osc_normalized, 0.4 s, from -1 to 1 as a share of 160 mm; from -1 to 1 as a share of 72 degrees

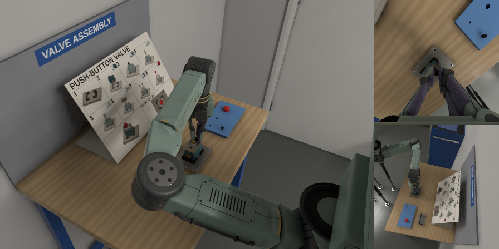R 632 -243 944, 0 0 -100, -76 -65 0, 9. Base. Camera 340 411 1628, 33 -67 -67, -88 -47 3

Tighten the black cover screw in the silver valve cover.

[-0.024, -0.007, -0.001, 0.000, 0.000, -0.499, 0.62, 0.000, 0.000, 0.000]
